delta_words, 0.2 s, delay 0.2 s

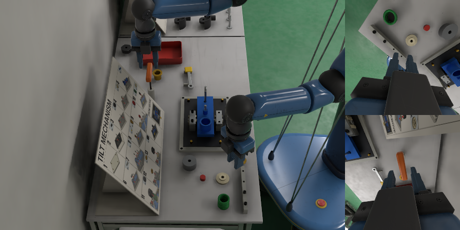R -126 1118 1267, 0 100 0, -100 0 3, 40. L 140 1174 887, 0 100 0, -56 0 83, 22. Base. Camera 1286, -3 74 68, 100 4 0

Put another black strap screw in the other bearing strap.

L right 22 down 22 near 49 ccw 45 B500500500
